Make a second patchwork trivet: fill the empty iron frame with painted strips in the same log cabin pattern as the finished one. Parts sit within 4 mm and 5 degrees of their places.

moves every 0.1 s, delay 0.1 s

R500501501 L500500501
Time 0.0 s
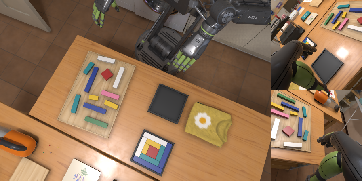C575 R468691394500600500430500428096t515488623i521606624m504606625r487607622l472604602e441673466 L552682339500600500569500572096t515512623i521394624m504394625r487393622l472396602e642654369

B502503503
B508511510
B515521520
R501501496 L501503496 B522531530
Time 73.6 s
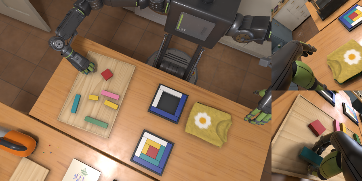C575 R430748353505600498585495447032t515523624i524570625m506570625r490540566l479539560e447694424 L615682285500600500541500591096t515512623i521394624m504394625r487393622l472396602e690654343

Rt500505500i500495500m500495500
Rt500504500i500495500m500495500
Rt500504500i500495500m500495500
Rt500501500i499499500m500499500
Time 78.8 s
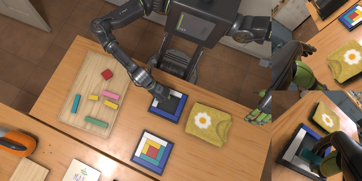C575 R536736308504600498590496458021t514528624i524564626m506564626r490543556l478542551e462690371 L615682285500600500541500591096t515512623i521394624m504394625r487393622l472396602e690653343

R531507486499499499500
R527509488
R522511491
R516510492500500500500
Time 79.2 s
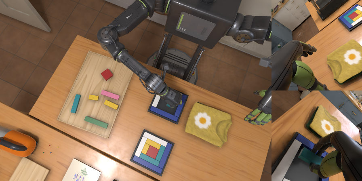C575 R550739302505600498591495459021t514528624i524564626m506564626r490543556l478542551e471692362 L615682285500600500541500591096t515512623i521394624m504394625r487393622l472396602e690653343

R511509495
R507508498
R503507500
R500505500499500500500
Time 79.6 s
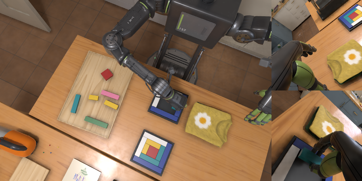C575 R554743300505600498591495459021t514528624i524564626m506564626r490543556l478542551e474693359 L615682285500600500541500591096t515512623i521394624m504394625r487393622l472396602e690653343

hold
hold
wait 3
R499500502
hold
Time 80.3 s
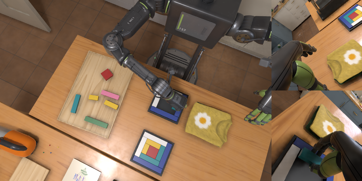C575 R554744300505600498591495459021t514528624i524564626m506564626r490543556l478542551e473694360 L615682285500600500541500591096t515512623i521394624m504394625r487393622l472396602e690653343

R499500501
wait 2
R499501500500499499500
R500502499500498498500
R500503500
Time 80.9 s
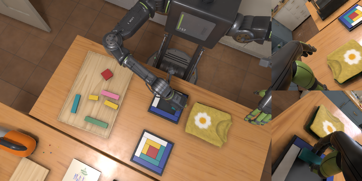C575 R554744300506600498591494460021t514528624i524564626m506564626r490543556l478542551e473695360 L615682285500600500541500591096t515512623i521394624m504394625r487393622l472396602e690653343

R500504501
R499505501e500499500
R500505501t502511497i499494498
hold
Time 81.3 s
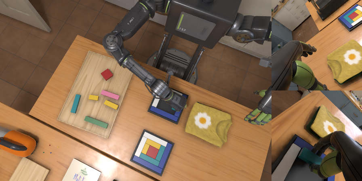C575 R554745300506600498592493460021t514528624i524564626m506564626r490543556l478542551e474695360 L615682285500600500541500591096t515512623i521394624m504394625r487393622l472396602e690653343

R501502502
hold
R500501501
hold
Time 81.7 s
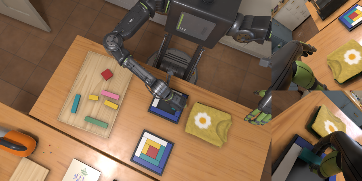C575 R555746300506600498592493460021t515528624i524564625m506564626r490543556l478542551e474695360 L615682285500600500541500591096t515512623i521394624m504394625r487393622l472396602e690653343

hold
R501500500
R502500500500499500500
hold
R501501501
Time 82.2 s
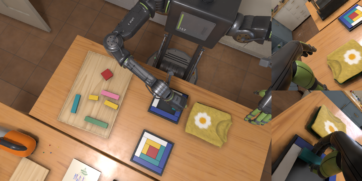C575 R555746300506600498592493461021t515527624i524563625m506563625r490543556l478542551e474695359 L615682285500600500541500591096t515512623i521394624m504394625r487393622l472396602e690653343

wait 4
Rt500509498i499496499m500496498
Rt500503500i500499500m500499500
Rt500499500i500501500m500501500
Rt500497500i500503500m500503500
Rt500496500i500505500m500505500
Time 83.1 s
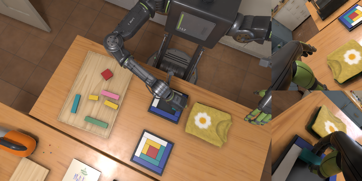C575 R555746300506600498592493461025t515525625i524565625m506565626r490543556l478542551e474695359 L615682285500600500541500591096t515512623i521394624m504394625r487393622l472396602e690653343

Rt500496500i500506500m500507500r500500503l500498504
Rt500499500i500504500m500505500r500499503l500499503
Rr500498507l501498505
Rr500499503l501500503
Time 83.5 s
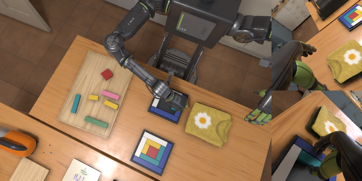C575 R555746300506600498592493461033t515522625i524570625m506571626r490542559l478541554e474695359 L615682285500600500541500591096t515512623i521394624m504394625r487393622l472396602e690653343

Rr500500502l500500503
Rr500500502l500500502
hold
Rr500500502l500500501
R499500501500500499500r500500502l500500501
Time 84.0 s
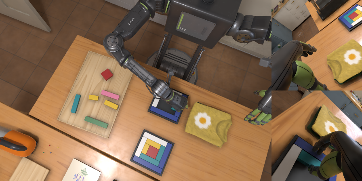C575 R555746300506600498592493461033t515523625i524571625m506571626r490541563l478540558e474695359 L615682285500600500541500591096t515512623i521394624m504394625r487393622l472396602e690653343

R499501502498500494500
R498503502495500488500r500500502
R496504503493500485500l501499501
R496503502493500486500
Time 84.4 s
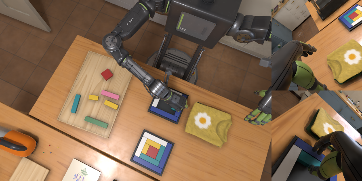C575 R555747300521597492590477462033t515523625i524571625m506571626r490541566l478539559e470703365 L615682285500600500541500591096t515512623i521394624m504394625r487393622l472396602e690653343

R499502501496500491500
R502501500
R502501499
hold
